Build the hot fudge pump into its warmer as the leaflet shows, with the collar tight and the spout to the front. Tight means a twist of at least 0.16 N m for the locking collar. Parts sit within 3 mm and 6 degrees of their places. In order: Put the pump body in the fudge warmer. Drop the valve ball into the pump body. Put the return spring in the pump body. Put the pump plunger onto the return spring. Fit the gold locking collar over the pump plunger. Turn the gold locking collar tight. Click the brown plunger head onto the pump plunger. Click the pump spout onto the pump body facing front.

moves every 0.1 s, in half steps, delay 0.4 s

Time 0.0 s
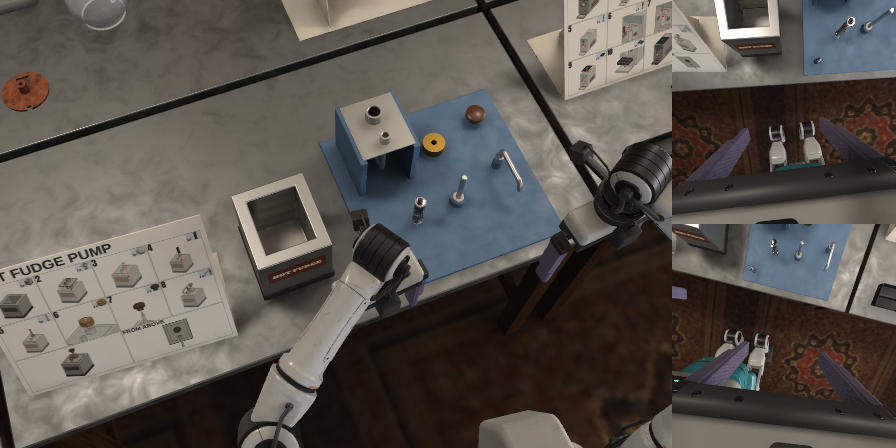C564 R601771369501600499590500544128e650739325 L520792352500600500590500543128e482759297

hold
L492498499504500503500
L479496494509498506500e478482474
L463492490515496509500e466468451
L450488485520494512500e460462436
L446486485522494512500e460462426
L446486483524496514500
L446486483524496514500
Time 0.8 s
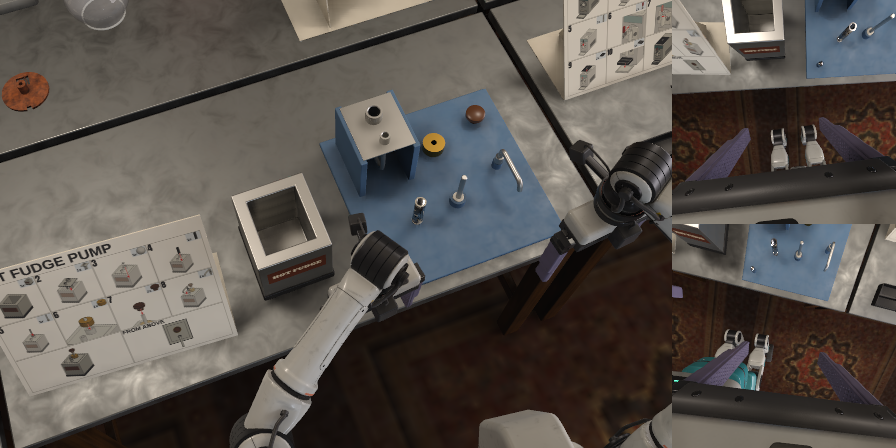C564 R601771370501600499590500544128e650739325 L517792351496600505590501544128e480758294

L444484484522494514500
L442482484522494514500e465496443
L444484482524494514500
L445484480524494514500
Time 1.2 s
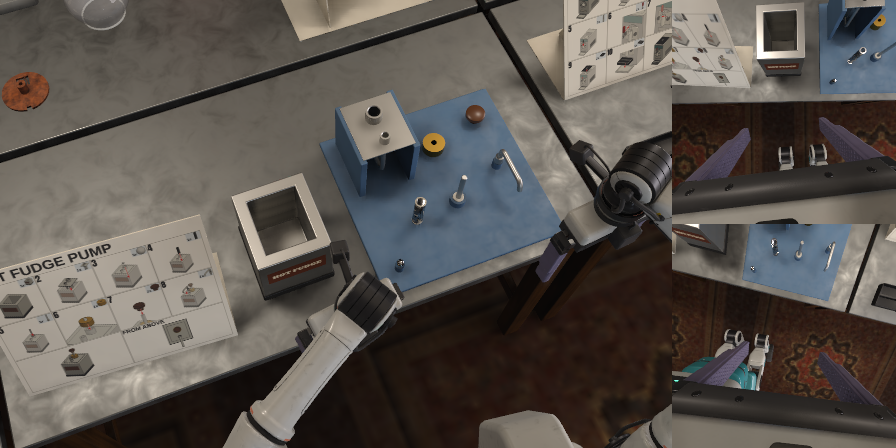C564 R601771369501600499590500544128e650739325 L503789347484596525588502548128e468750276

L444484482522494514500
L444486482522494514500
L444488482522494514500
L442486482522494514500
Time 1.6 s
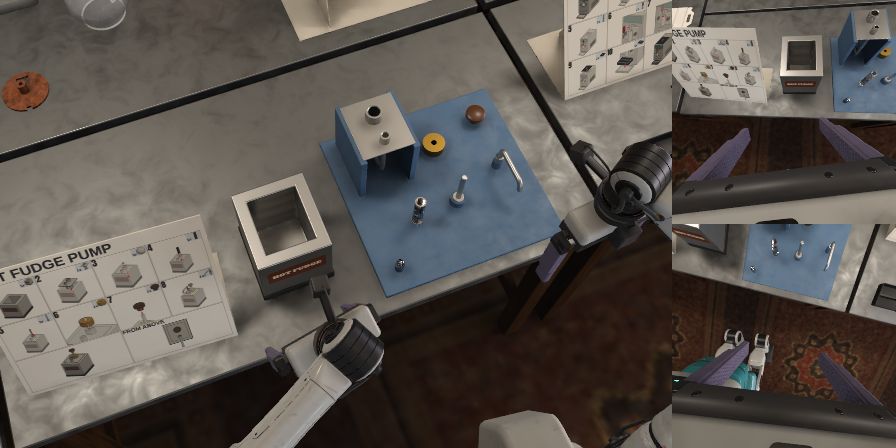C564 R601771369501600499590500544128e650739325 L492785343474588539585503552128e463750267

L444482482522494514500e473518447
L447482481524494514500
L447482479524494514500
L452486482518496511500
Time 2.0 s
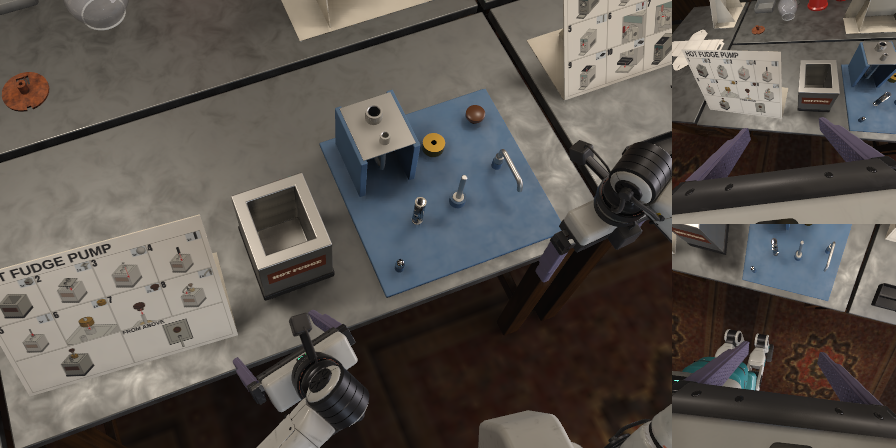C564 R601771369501600499590500544128e650739325 L478782338461575553582502557128e453754252

L466490488513496508500
L481494493507496505500
hold
L498500500
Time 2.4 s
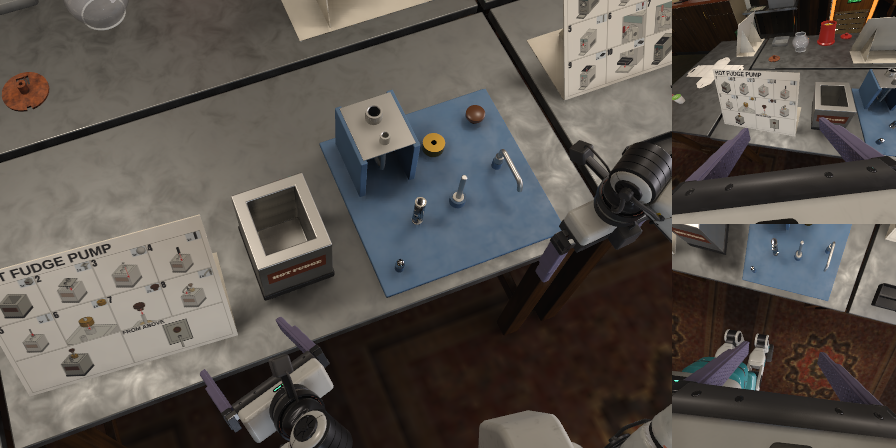C564 R601771369501600499590500544128e650739325 L467778334452560564580501560128e448760241

L500500500500500500500
hold
R500496500 L500496500
R500486500e500486500 L500486500e497492504
R500474500e502472500 L500474500e497476504
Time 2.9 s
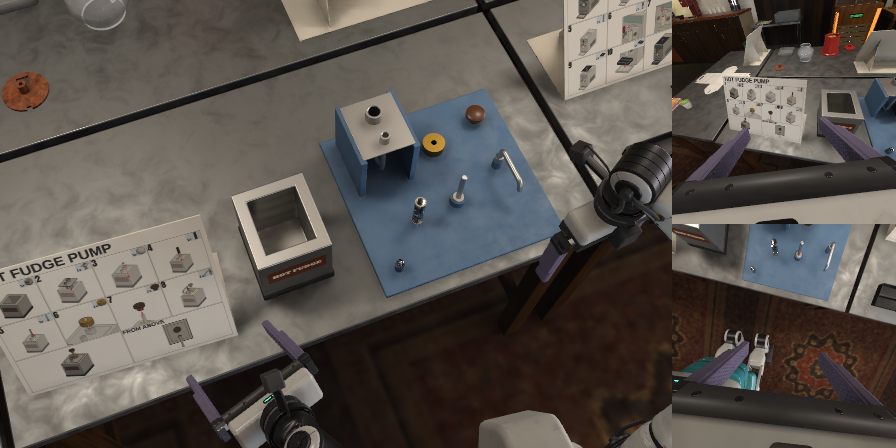C564 R601771369501600499590500544128e650739325 L464778333450557565579501561128e447762239

R500464500e502462500 L500464500e498464500
R500454500e496458499 L500454500e500458500
R500450500e494456499 L500450500e502456500
R500454500e496458499 L500454500e502458500
R500462500e500462500 L502462500e500462500
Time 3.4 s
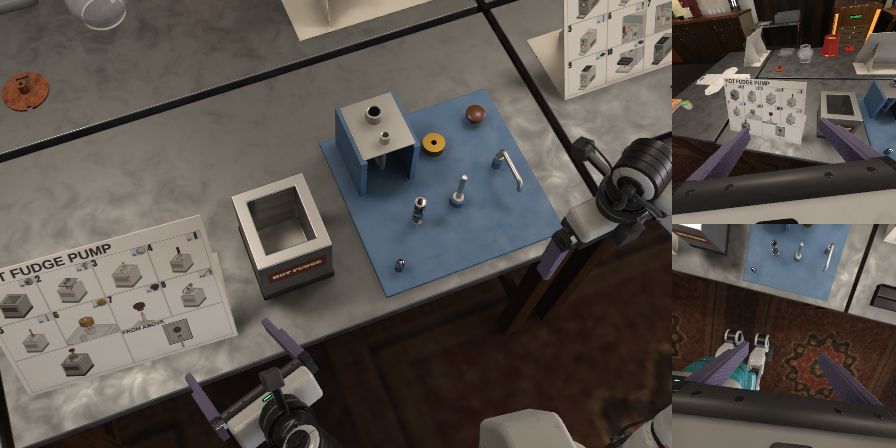C564 R601767369501600499590499544128e650735325 L464774333450557565579501561128e446759240

R500464500e502462502 L500464500e500464500
R500462500e502462502 L500462500e500462500
R500460500e500460500 L500460500e500460500
R500460500e500460500 L500460500e500460500
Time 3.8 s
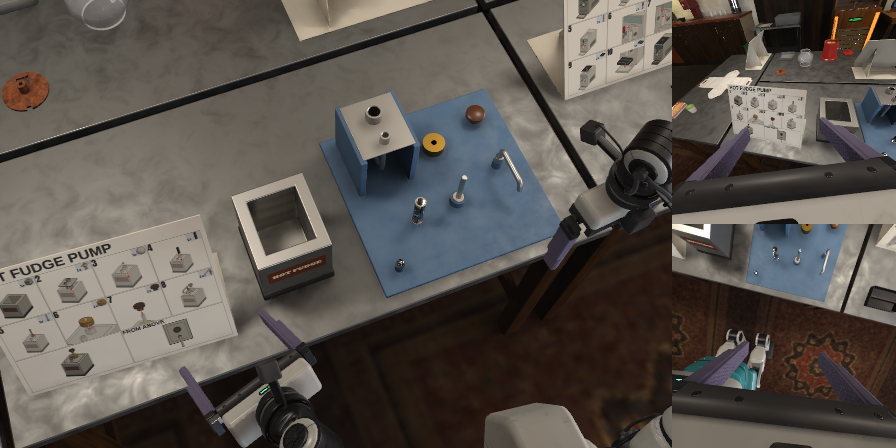C564 R601756369501600499590500544128e649724325 L464763333450557565579501561128e447747240

R500460500e500460500 L500460500e500460500
R500462500e502460500 L500462500e498462500
R500460500e500460500 L500460500e500460500
R500460500e500460500 L500460500e500460498
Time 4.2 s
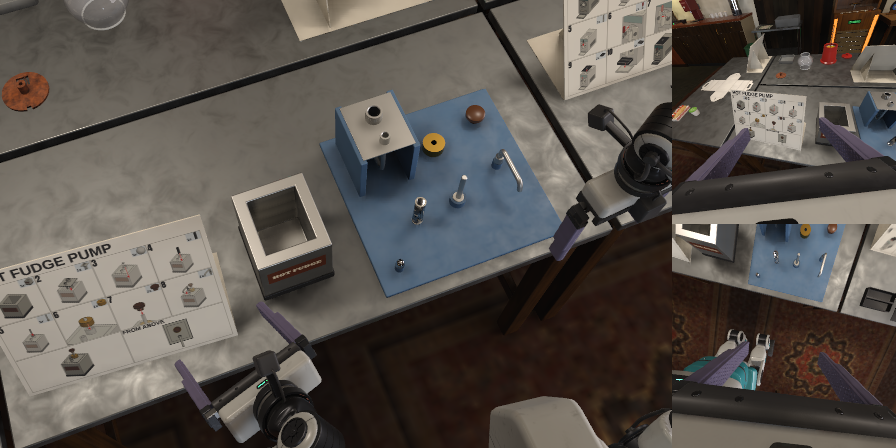C564 R601747369501600499590500544128e649715325 L464754333450557565579501561128e447739240

R500464500e502462500 L500464500e498462498
R500474500e508464499 L500474500e496466497
R500486500 L500488500
R500496500
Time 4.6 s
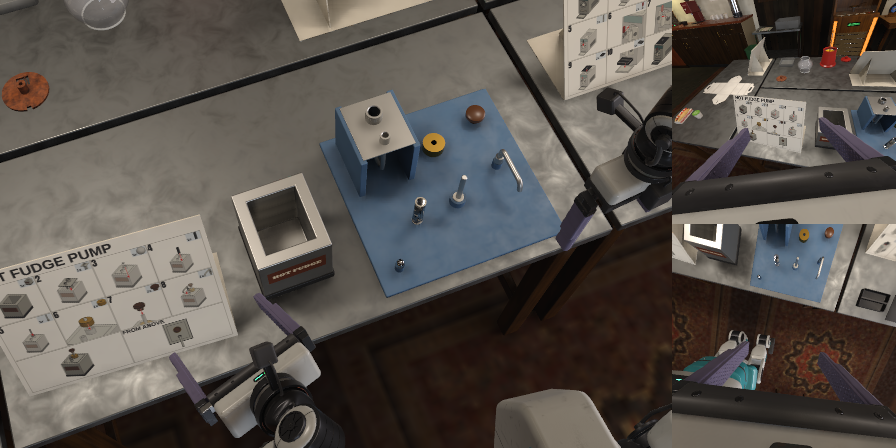C564 R601739369501600499590500544128e649708325 L464746333450557565579501561128e447732240

hold
hold
hold
B501500500
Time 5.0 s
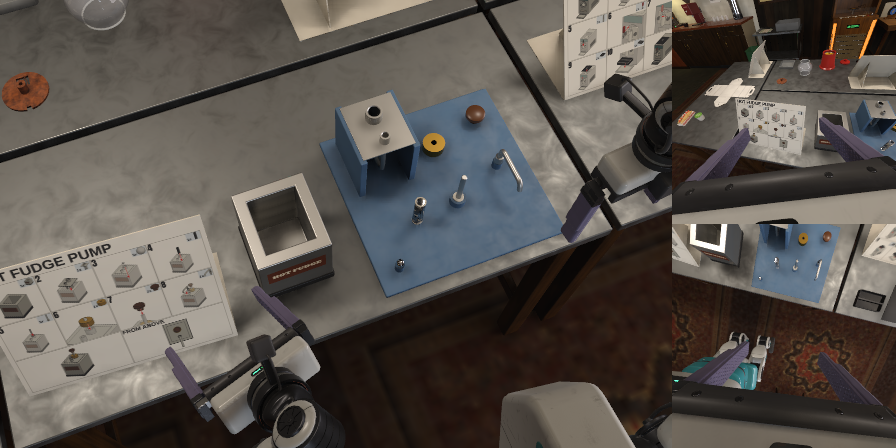C564 R601733369501600499590500544128e650701325 L464740333450557565579501561128e446725240

B507500500
B518500500
B530500499
L497502508 B540500499
B549500499
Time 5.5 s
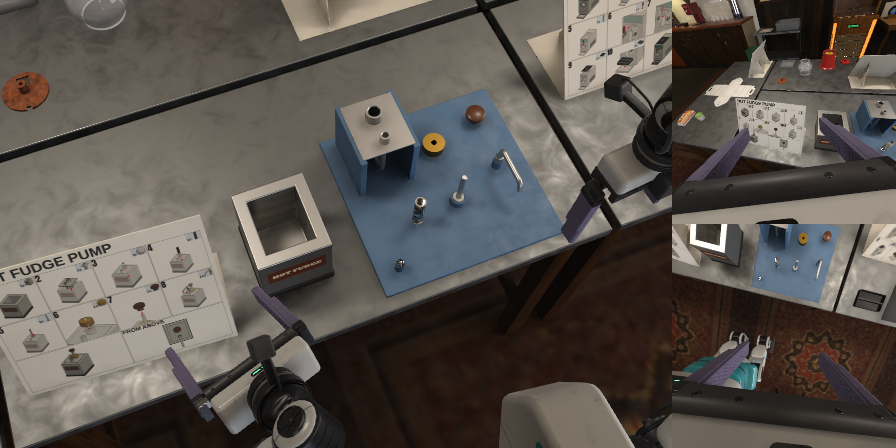C564 R601733369501600499590500544128e650701325 L464740333450557565579501561128e446725240

B556500499
B560500499
B563500499
B563500498
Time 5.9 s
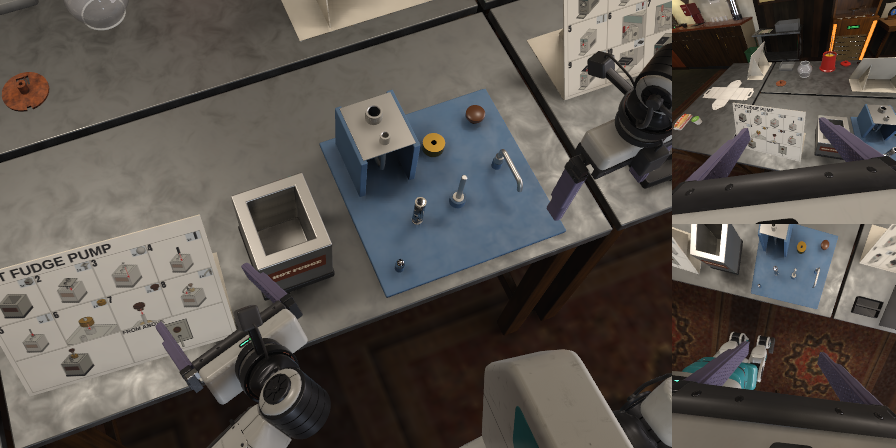C564 R595733383501600500590499543128e642701341 L458740346450557565579501561128e439725257

B561500498
B556500499
B549500499
B541500499
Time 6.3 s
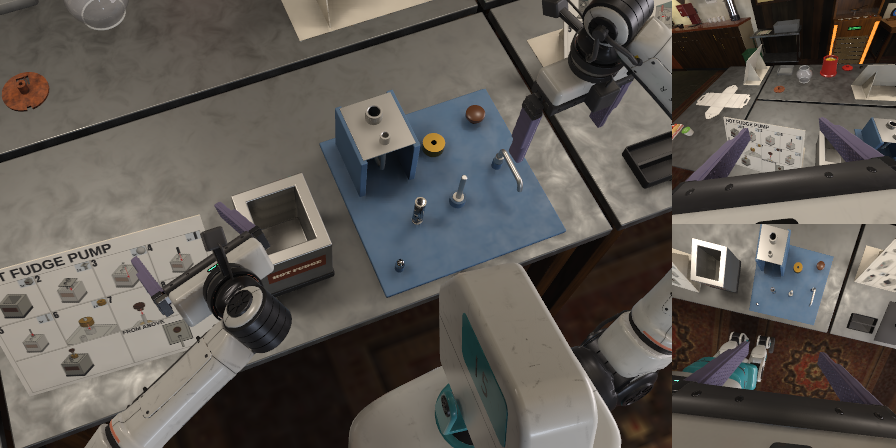C564 R585733404501600499590500543128e633701360 L448740368450557565579501561128e430725276

B532500499
B521500500
B509500500
hold
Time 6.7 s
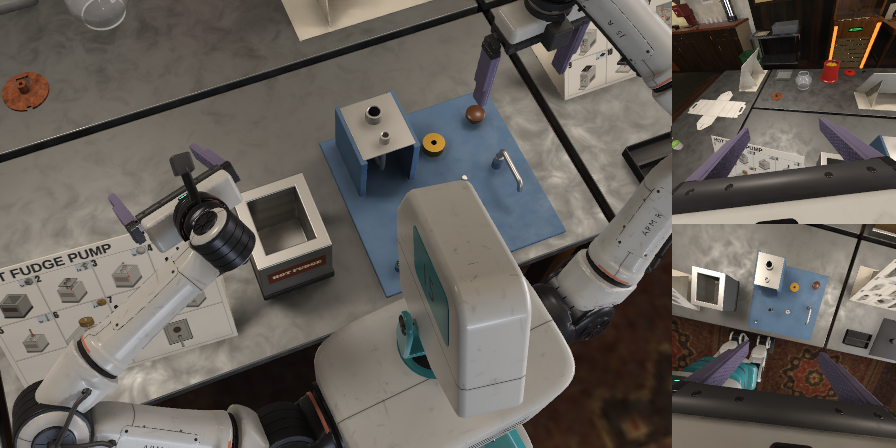C564 R574734428501600499590500543128e623701382 L437740393450557565580501560128e419725299

hold
hold
hold
hold
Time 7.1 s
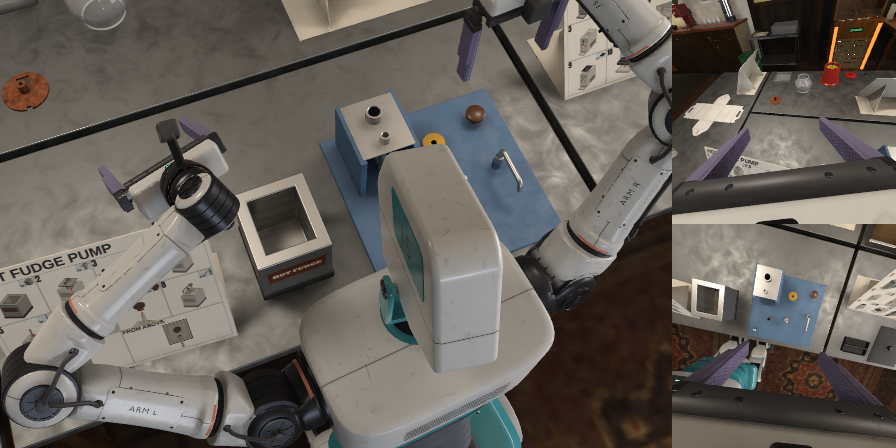C564 R570734437501600499590500543128e619701392 L433740402450557565580501560128e415725309

hold
hold
hold
R504498503502502502500
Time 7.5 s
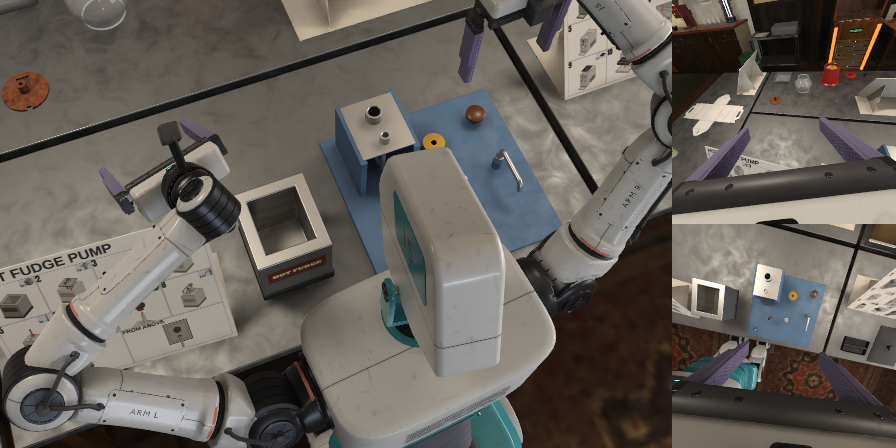C564 R571733436501600499590499543128e619701391 L433740401450557565580501560128e415725308

R510496504504504503500
R515494505505506505500
R519492507507508507500
R525488510508510510500e524504480
R529486511510512510500
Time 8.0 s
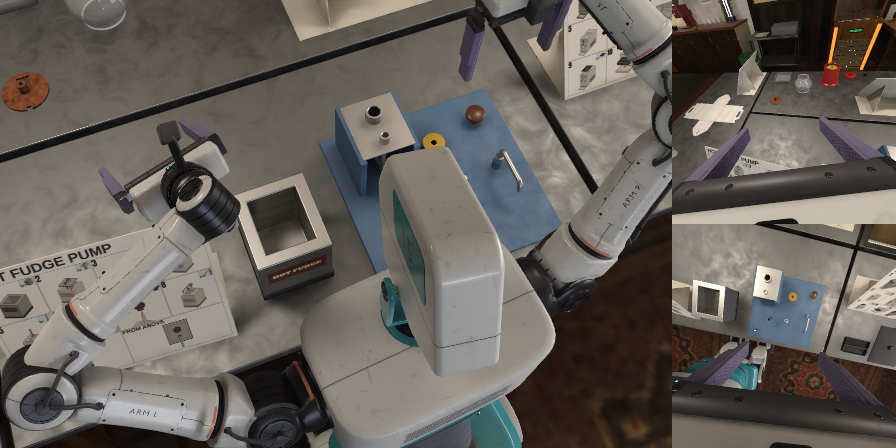C564 R571733437500600500591500542128e619702391 L433740401450557565580501560128e415725309

R534484512512514512500
R538484515512516514500e539512474
R544486516513518517500
R546484516515518519500e546522467
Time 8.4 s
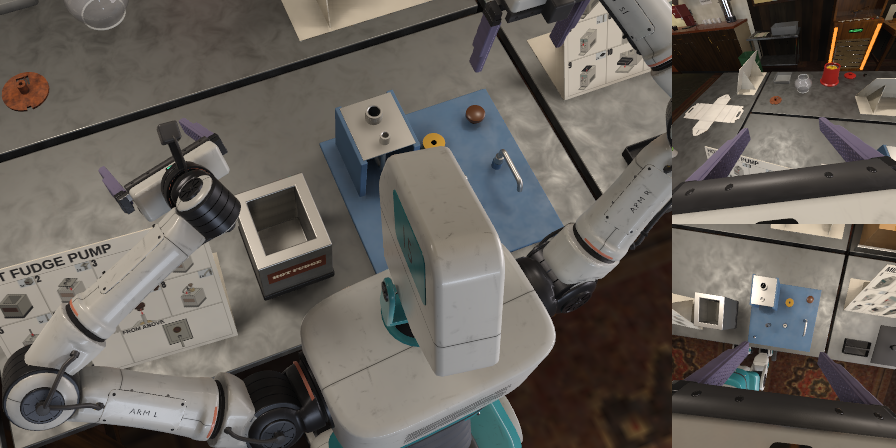C564 R577730439493599507594504534128e626703387 L433740401450557565580501560128e415725309

R550484517515518521500
R552486519516518523500e550534470
R553490521516520525500
R553490519516518527500e551544472
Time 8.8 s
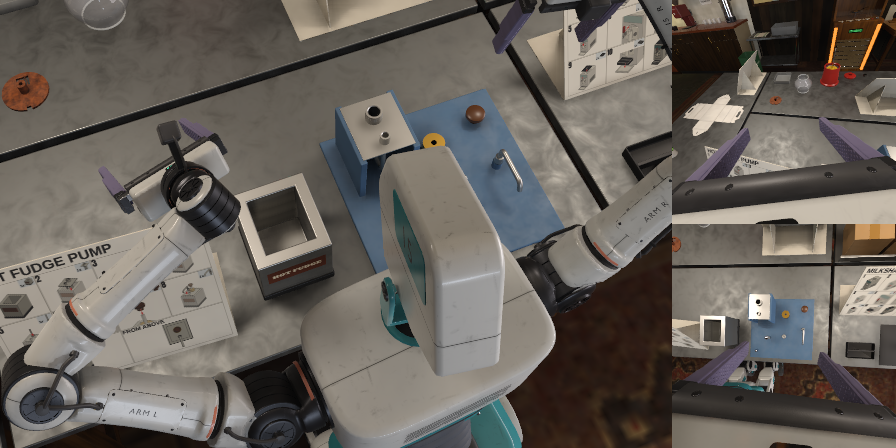C564 R585728442483597517596512524128e633706383 L433740401450557565580501560128e415725309

R553494521515518529500
R549498523513516531500e548556480
R546504528511516530500
R541508531511514532500e539566495
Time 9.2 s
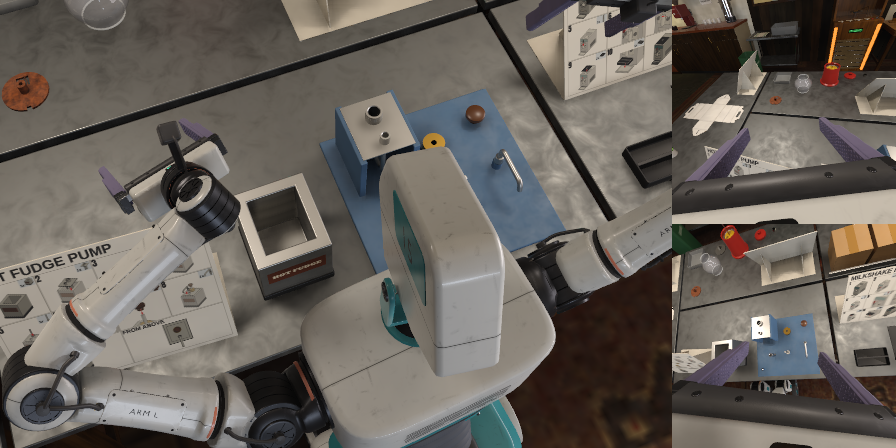C564 R596725446468589532595529512128e644714377 L433740401450557565580501560128e415725309

R533514534510512534500
R522518536508508534500e530576513
R507522542504504533500
R492522545502502533500
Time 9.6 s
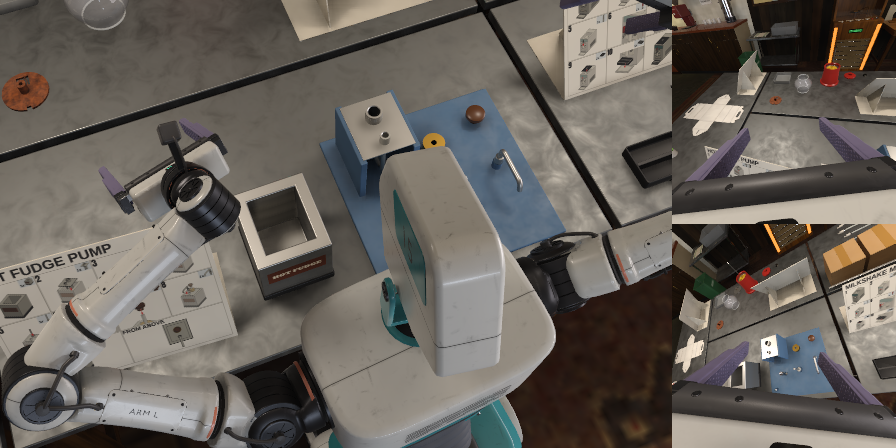C564 R608725453450574546584554504128e658730373 L433740401450557565580500560128e415725309

R474518546503498531500
R456512545503494527500e498560548
R438506544504492525500e490554555
R418500541504488523500
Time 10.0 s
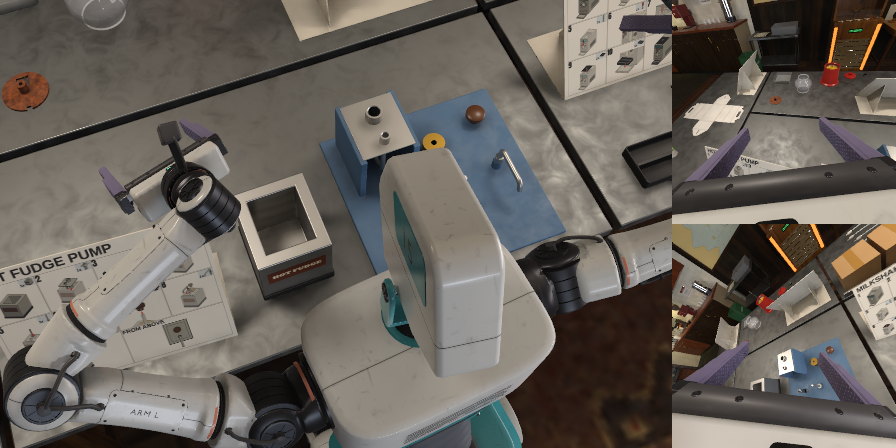C564 R610729462435556551567574504128e663748379 L433740401450557565580501560128e415725309

R400498538503484519500e471538572
R383502532500480514500e462524577 Le498494500
R365514527495478507500e452510579 Le500500498
R342534519490472496500e436500590 Le502502498
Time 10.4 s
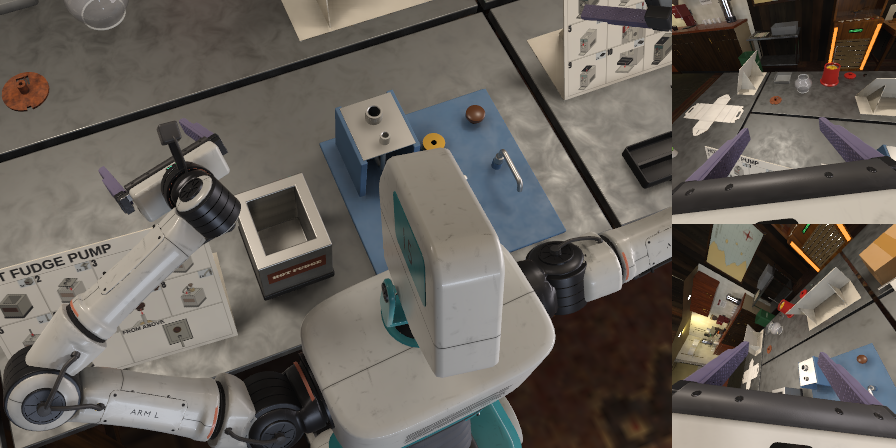C564 R598731471423542548552585509128e662758387 L433740401450557565580501560128e415726309

R337560512486470485500e428490587
R363580505485472479500e433482568
R383594494484474473500e438480554
R397600486485476467500e435478550
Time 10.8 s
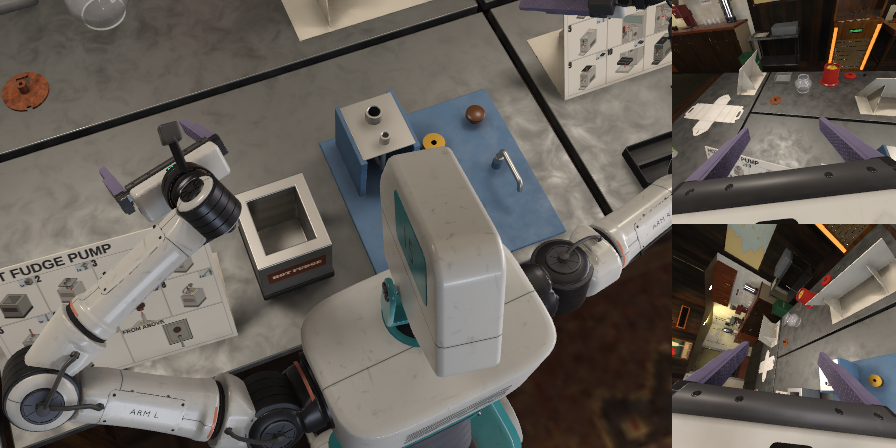C564 R572734477413536534543589514128e654764403 L434740401450557565580501560128e415725308

R408602480488478465500e433476545
R423598477490480464500e435474537
R437592475494482462500e433470533
R451584477497484461500e435466525
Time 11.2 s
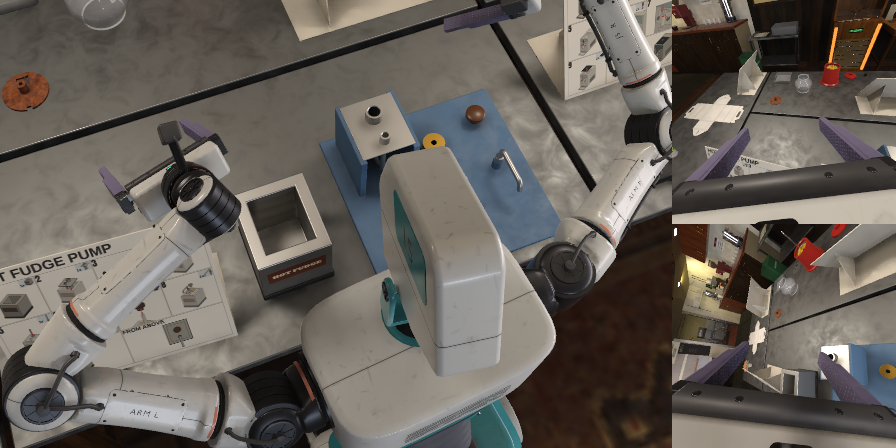C564 R542752476417555510556582515128e638761420 L433740401450557565580501560128e415725308

R463576479499484461500e436464519
R474568483500486464500e439466514
R486560487502490464500e444466509
R495550491504492466500e448468505
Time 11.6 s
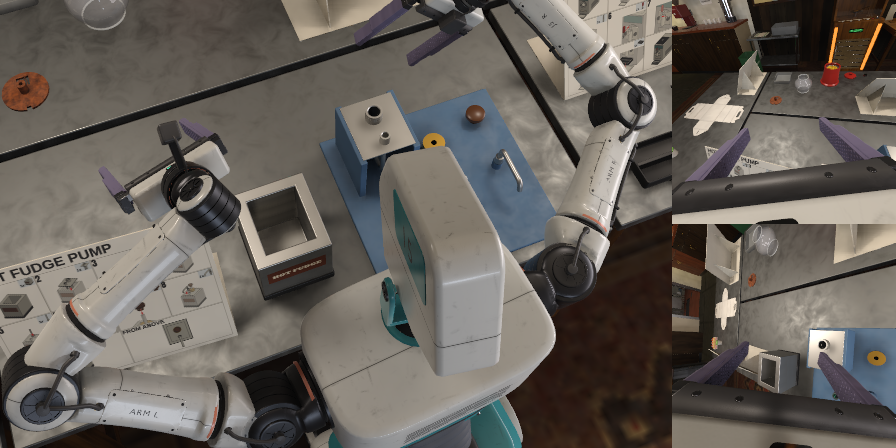C564 R526774471436577494575563520128e622755429 L433740401450557565580501560128e415725308

R501542494505492468500e453470502
R504534499507494471500
R508526501507496473500e460472499
R511522504506496475500
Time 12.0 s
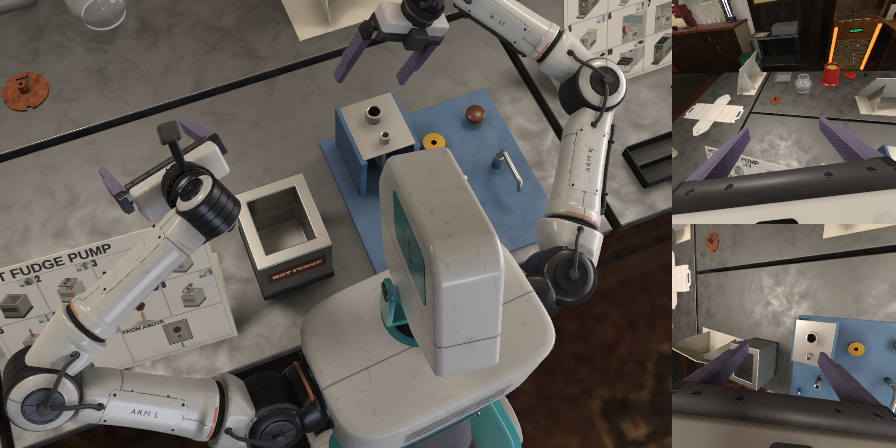C564 R521788467462592490587540529128e608747432 L433740401450557565580501560128e415725308

R513516504506496477500e468476495
R511512504505498481500
R509506506505500485500e479484494
R509504506504500489500
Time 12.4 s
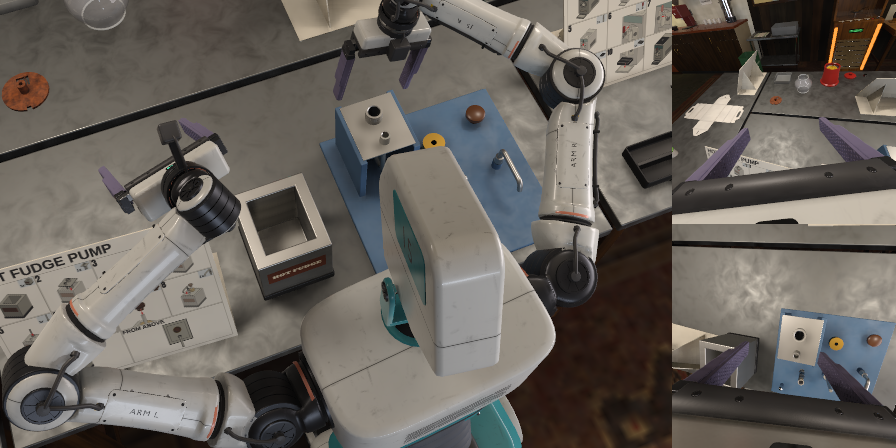C564 R523796467486599494592515535128e596740432 L433740401450557565580501560128e415724308

R508502503504498490500
R506502503
R502502502502500498500
hold
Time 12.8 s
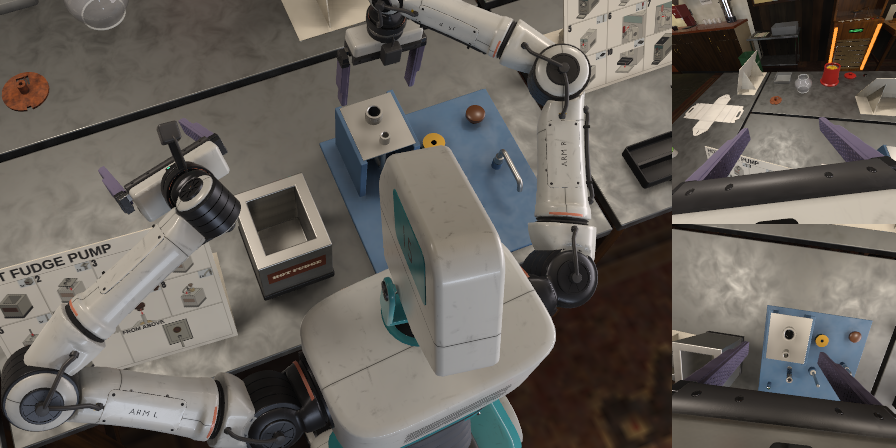C564 R525798468497600498593503536128e592737431 L433740401450557565580501560128e415724308

hold
hold
R500506502500500500460 L495508493500504500500
R499516504500500500460 L491518484500508500500
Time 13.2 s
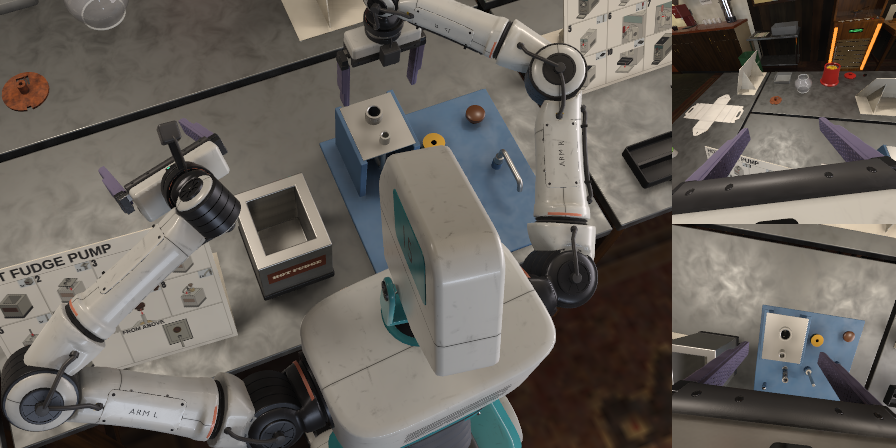C564 R526798469501600499593499536128e590736431 L433740401450557565580501560128e415724308

R497526508498500500460e492506501 L485528479498512500500
R496532510498500500460 L482536477498514500500
R496534510500500500462 L480538474498514498500
R499536506 L480536472498514498500
R501536506 L480536474498514500500
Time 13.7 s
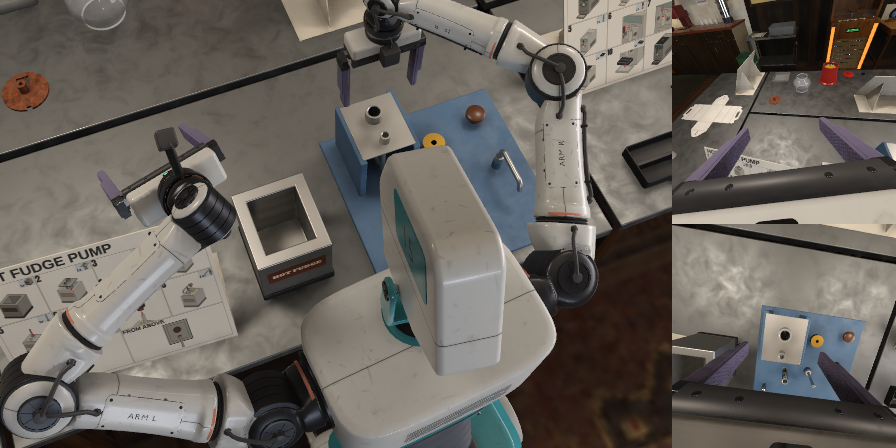C564 R526800470501600500593500536120e590737431 L432742400452557567582501558128e413728305

R499536508 L480536476498514500500
R501538508 L480534476498516500500
R501540504 L478532472498516500500
R500538500 L479534470498514500500
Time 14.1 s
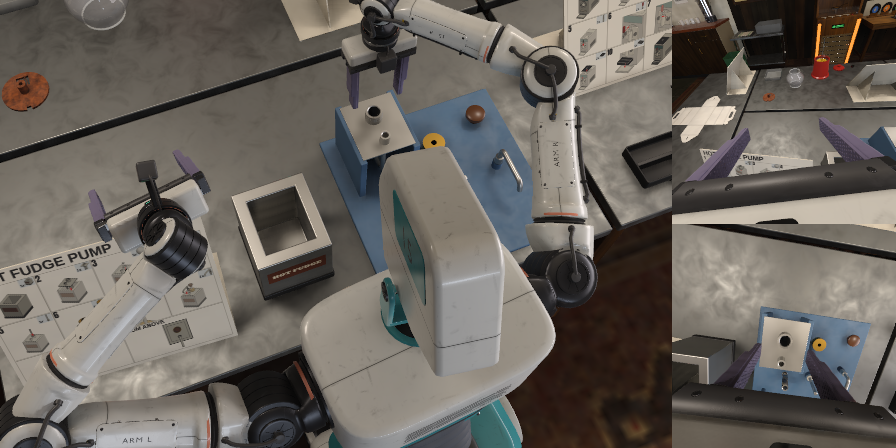C564 R525807471501600499593500536072e589739432 L428750394460558571588501548128e408741295

R498536500 L479536470498514498500
R498534500 L481536470496514497500
R498532500 L481534470496514499500
R500526500 L484526477498510500500
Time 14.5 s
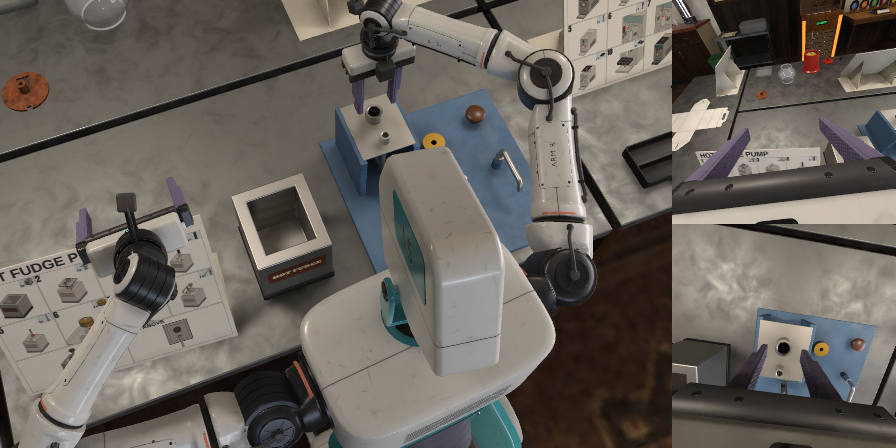C564 R525816473501600499593500536061e589743434 L423758388469559575593501537128e408755284

R500518500 L489518484500506500500
L493510493500504500500
L498502498
R500500500
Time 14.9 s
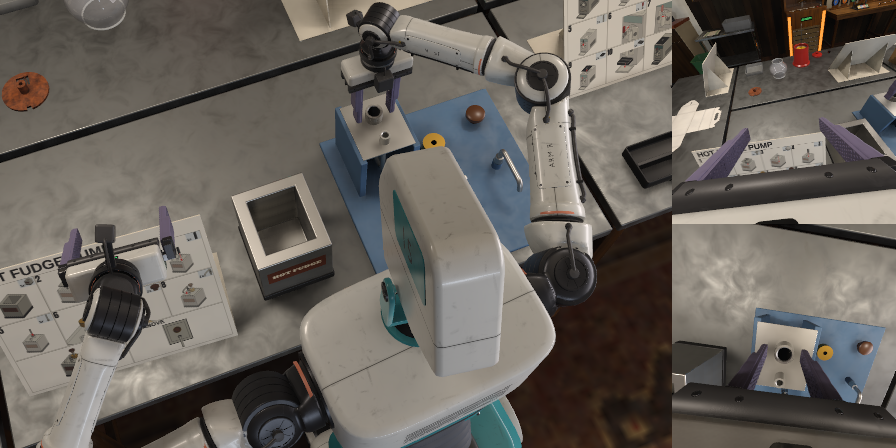C564 R525824473501600499593500536061e589747435 L419766381479561577596501526128e411769274

hold
hold
R504502501
R506502501
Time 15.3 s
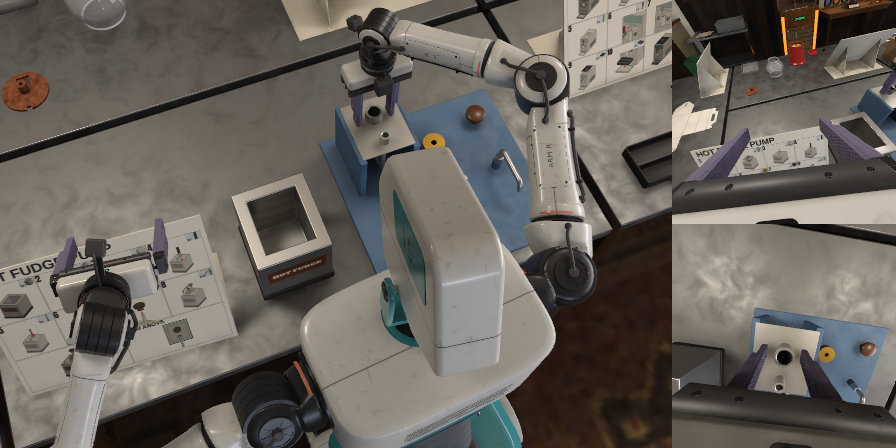C564 R525826473501600499593500536061e589748435 L417768379482560577597500523128e413774271

hold
R502500500
hold
hold
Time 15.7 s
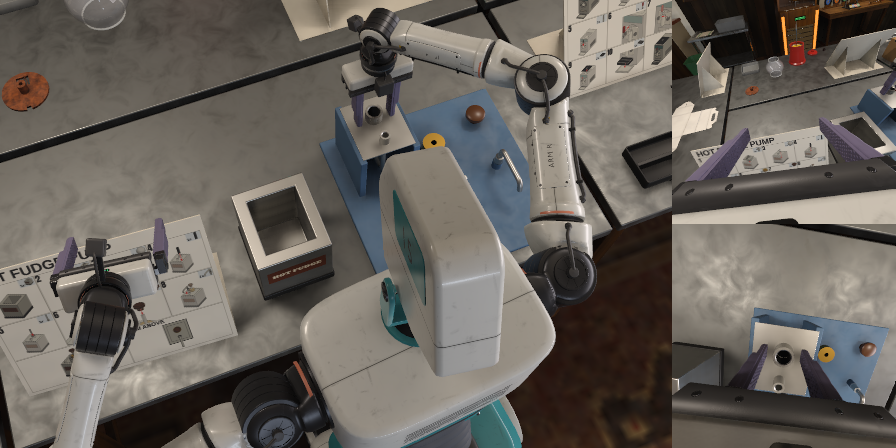C564 R525826473501600499593500536061e589748435 L417768379481561577597500523128e413774271

R500500500500502500460
R500500500500502500460
R500500500500500500460
hold
R500500500500500500460
R502500500500500498464
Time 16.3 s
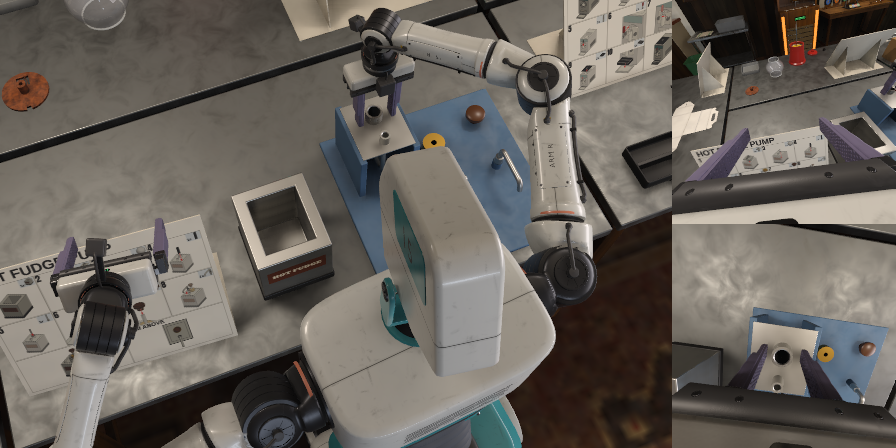C564 R526826473501600499593500536061e589748435 L417768379481561577597500523128e413774271

hold
hold
hold
hold
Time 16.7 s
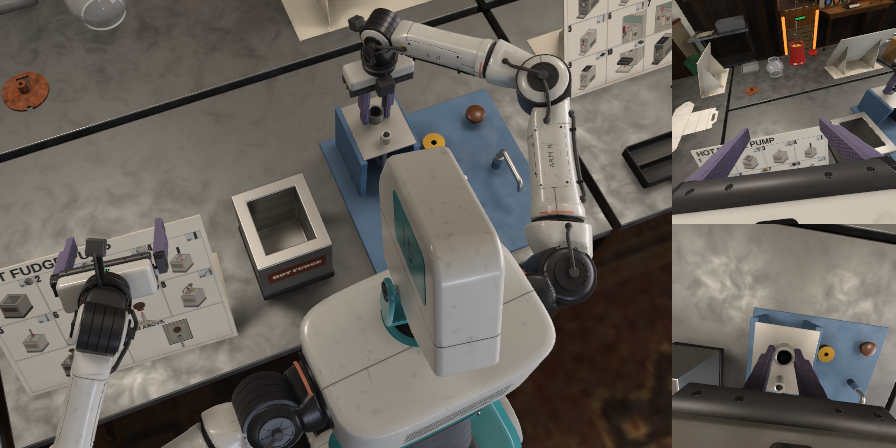C564 R525826473501600499593500536036e589748435 L417768379481561577597500523128e413774271

hold
R502490500
R502480500
R502468502
R502460502
R498458498
R498458498
R500466500e499480494
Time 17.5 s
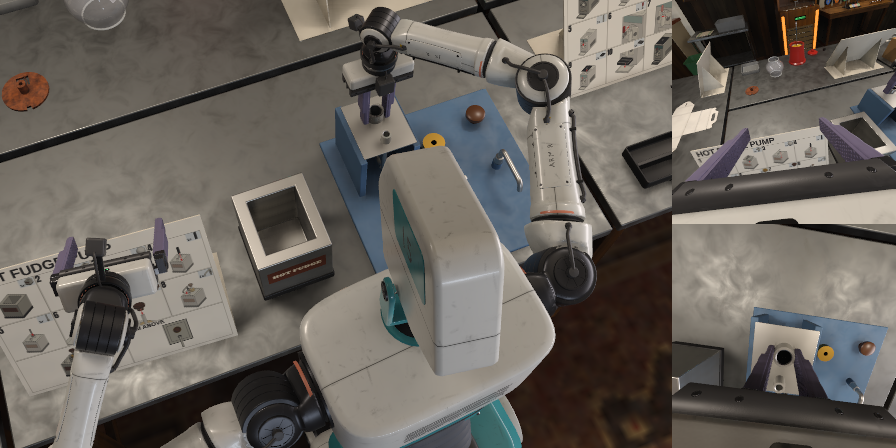C564 R526824473501600499593499536036e589747435 L417768379481561577597500523128e413774271

R500476502
R500488500
hold
L500500500
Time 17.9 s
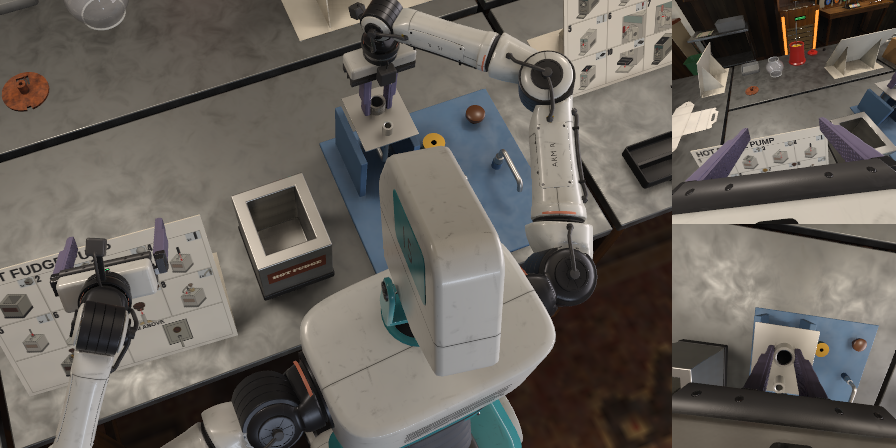C564 R526817473501600499593499536036e589744434 L417768379481561577597500523128e413773271

hold
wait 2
R498480500
R498460498
R498442498
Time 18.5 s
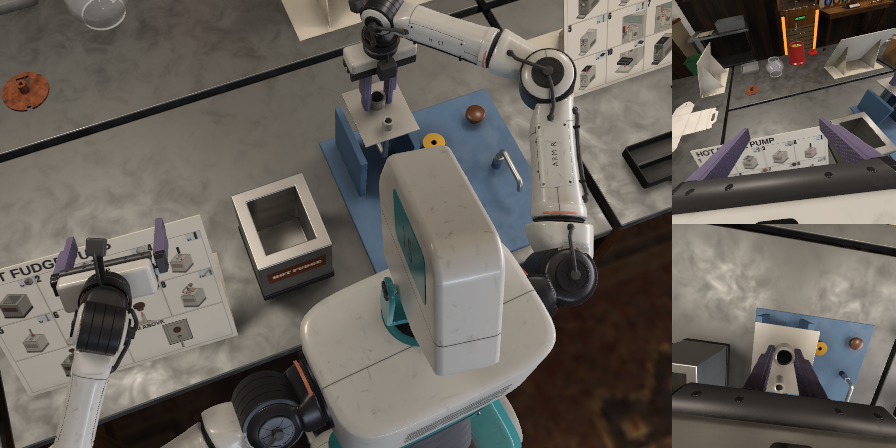C564 R526814473501600499593499536036e589742433 L417768379481561577597500523128e413773271

R500434498
R502426500
R502426500
R498428502
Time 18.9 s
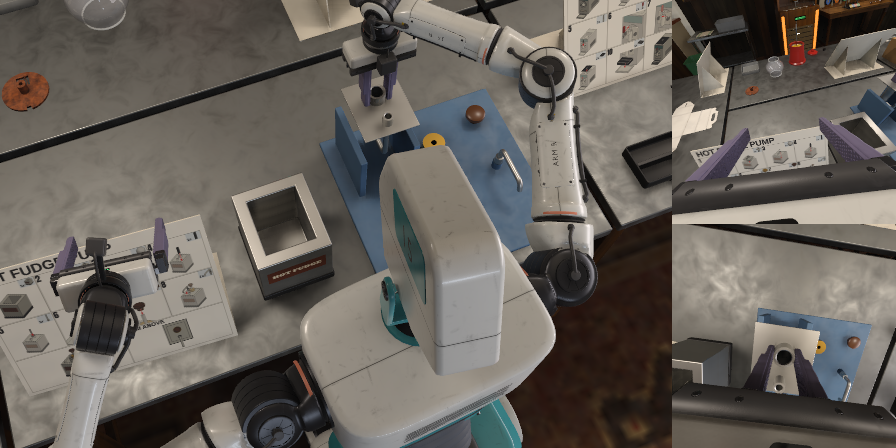C564 R526808473501600499593499536036e589741433 L417768379481561577597500523128e413773271

R496432499
R490444488
R480456476e486476485
R468472462
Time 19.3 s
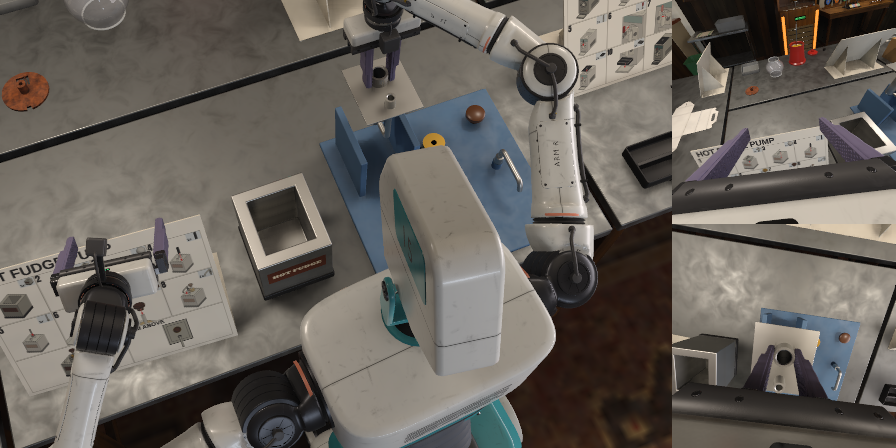C564 R526793473501600499593499536036e587735431 L417768379481561577597501523128e413773271

R461488453
R456496448
R457496446
R457496446
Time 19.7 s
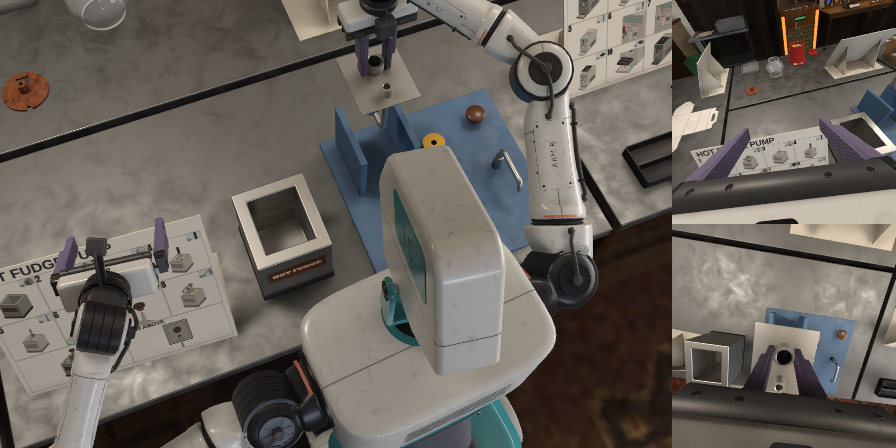C564 R521781468501600499593499536036e582729427 L417768379481561577597501523128e413773271

R454496447e476488488
R456498452
R458498452
R454498447
